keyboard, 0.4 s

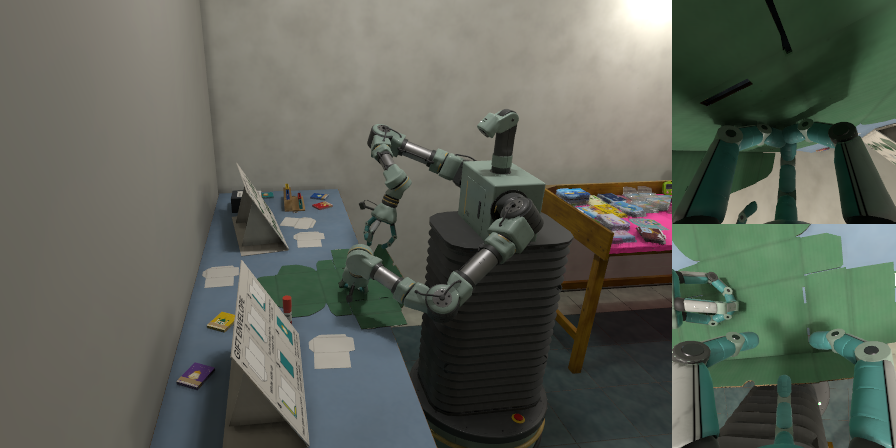R 138 777 1635, -36 92 -16, 42 31 85, 64, tips 0 -39 142, 35 20 142, -35 21 142. L 67 886 1509, -3 77 64, -97 12 -19, 0, tips 0 6 132, 1 -4 131, -9 1 132. Base. Camera 896, 0 40 92, 100 0 0

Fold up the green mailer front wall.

R> a31 r1 w42 k8 e30 l15 z10 thumb 0 -4 3 index 4 2 3 middle -3 2 2 L> d1 r10 w1 q1 z8
